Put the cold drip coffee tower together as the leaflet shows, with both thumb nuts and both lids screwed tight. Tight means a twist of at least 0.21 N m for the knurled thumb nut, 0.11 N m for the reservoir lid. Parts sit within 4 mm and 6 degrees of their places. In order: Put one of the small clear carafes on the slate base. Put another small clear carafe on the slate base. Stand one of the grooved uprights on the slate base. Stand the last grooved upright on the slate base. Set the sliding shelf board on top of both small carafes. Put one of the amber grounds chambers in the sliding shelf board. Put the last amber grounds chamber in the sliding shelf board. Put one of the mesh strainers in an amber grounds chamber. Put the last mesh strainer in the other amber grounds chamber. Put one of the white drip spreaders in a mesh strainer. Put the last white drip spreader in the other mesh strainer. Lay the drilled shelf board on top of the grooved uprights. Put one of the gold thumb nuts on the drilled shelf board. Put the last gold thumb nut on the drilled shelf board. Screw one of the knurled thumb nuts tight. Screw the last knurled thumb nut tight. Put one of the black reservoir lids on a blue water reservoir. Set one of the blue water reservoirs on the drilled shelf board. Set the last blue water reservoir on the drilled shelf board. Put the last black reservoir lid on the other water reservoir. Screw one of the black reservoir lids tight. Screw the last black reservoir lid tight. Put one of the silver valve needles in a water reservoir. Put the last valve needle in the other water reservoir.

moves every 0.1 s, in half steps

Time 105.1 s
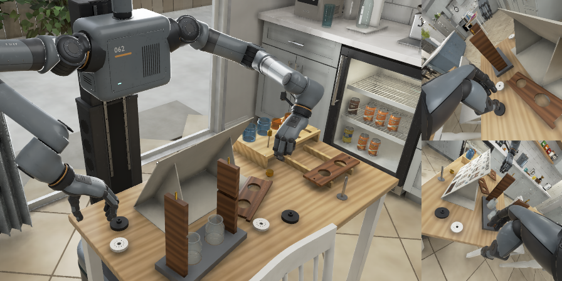C531 R430678458500600500592500539052t517512624i527581624m506581625r484581621e349593497 L565687544500600500562500579016t517471624i525440625m506437625r487460567e544636640

L511580530500528500500t500496500i499505500m500505500
L501580532500526500500t500496500i499506500m500506500
L490578533499522498500t500496500i499506500m500506500
L476570534499516498500t500495500m500506500e490514514
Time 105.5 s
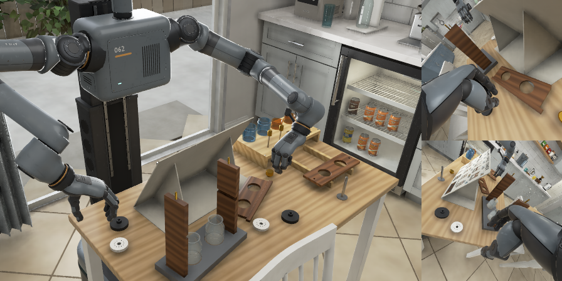C531 R430678458500600500592500538052t517512624i527581624m506581625r484581621e349593497 L565704551500600500576500565005t517466624i524446625m506444625r487460567e542642639

L463560532500510500500t500495500m500505499
L455548529502506499500t500495500m500503500
L452540525t500495500
L457532522t500499500
